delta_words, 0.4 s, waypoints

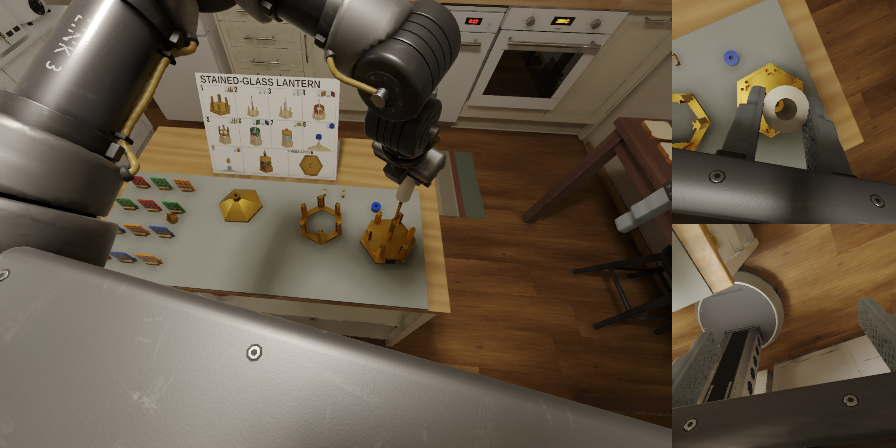R 455 318 177, 0 100 0, 97 0 -26, 110. L 147 411 359, 31 88 35, 75 0 -66, 30. Base. Head 15 59. Camera 716, 0 86 51, 100 0 0

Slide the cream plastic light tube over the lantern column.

R left 2 away 1 L down 7 tipaway 0 close 30 B500500500 E499500
